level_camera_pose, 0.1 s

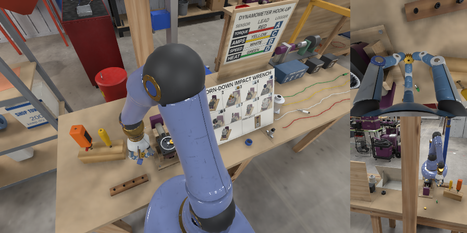R -145 671 342, 0 100 0, -96 0 30, 19, tips 0 -17 146, 15 9 146, -15 9 146. Base. Camera 733, 0 77 64, 100 0 0
R464668335500600500404500530019t500500500i500500500m500500500 B500500500

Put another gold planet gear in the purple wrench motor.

R469658336500600500400500507005t500507497i490494495m510495495
